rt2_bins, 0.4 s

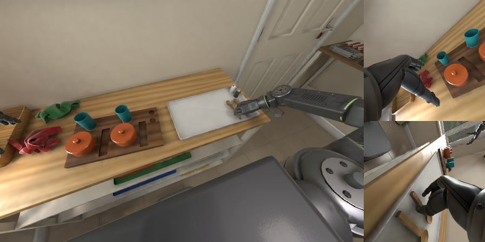R 401 -458 887, 47 -1 -88, 1 100 0, 15, tips 12 20 104, 13 59 105, 5 36 62, -8 34 55, -18 32 50. L 432 369 1111, 0 0 -100, -100 0 0, 81, tips 13 10 103, 18 -89 104, 3 -90 105, -11 -90 102, -24 -88 86. Base. Head -20 55. Camera 120 -25 1404, 54 -20 -82, -34 -94 0

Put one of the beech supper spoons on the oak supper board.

0 128 128 121 128 128 128 206 128 128 128 128 128 128 128 128 128 128 128 128 128 128 128 128 128 128 128 128 128 0 128 128 128 128 128 128 128 128 128 128 128 128 128 128 128 128 128 128 128 128
